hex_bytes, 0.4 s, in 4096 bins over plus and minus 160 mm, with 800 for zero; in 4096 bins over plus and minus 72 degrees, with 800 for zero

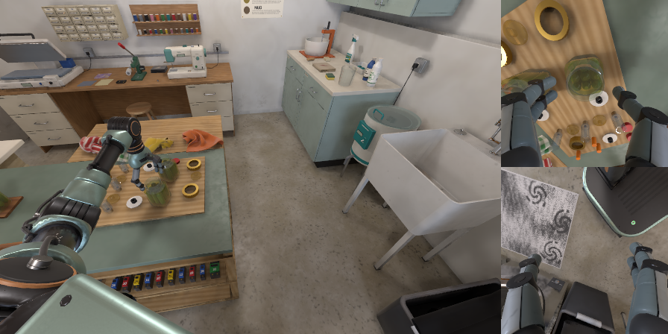R 281 949 -193, -2 98 -18, -50 14 85, 126, tips 0 -75 146, 12 74 147, -12 74 147. L -399 577 541, 0 100 0, -31 0 -95, 84, tips 0 51 145, 12 -49 146, -12 -49 147. Base. Camera 1588, 0 69 72, 100 0 0

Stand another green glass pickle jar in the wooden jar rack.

8008008008008008000008008008008008008008008008007EA7FF904800800800551800800800800800800800800800800800800
